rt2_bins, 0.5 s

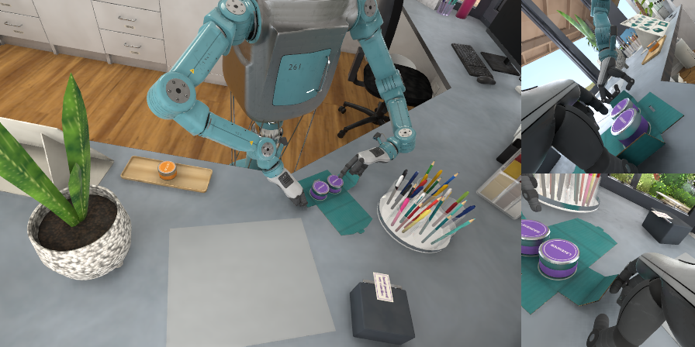R 427 -165 15, -8 33 -94, 98 20 -2, 22, tips 16 22 106, 17 73 108, 6 44 75. L 450 45 53, 0 -50 -87, -1 87 -50, 55, tips 15 1 124, 15 -94 125, 7 -44 74. Base. Camera 851 -627 773, -54 40 -74, 48 87 12

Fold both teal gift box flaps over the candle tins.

0 129 148 144 136 118 165 197 128 128 128 128 128 128 128 128 128 121 119 146 128 128 130 112 128 128 128 128 128 128 128 128 128 128 128 128
